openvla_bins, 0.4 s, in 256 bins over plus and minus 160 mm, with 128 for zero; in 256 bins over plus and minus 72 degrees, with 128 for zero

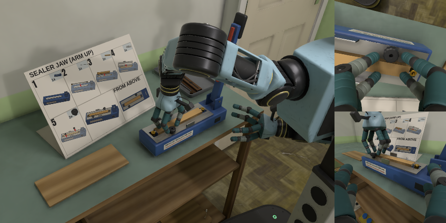R 234 37 1048, -98 -13 13, 18 -60 78, 112, tips 19 -66 131, 19 66 131, -19 66 131, -19 -66 131. L 2 42 1031, -4 79 61, -64 45 -62, 32, tips 19 24 131, 19 -24 131, -19 -24 131, -19 24 131. Base. Camera 757, 4 -79 -62

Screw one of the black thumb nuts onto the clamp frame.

128 128 128 128 128 128 255 128 128 128 128 128 128 128 128 128 128 128 128 127 129 128 128 127 128 73 128 128 128 128 128 128 128 128 128 128 128 128 128 128 128
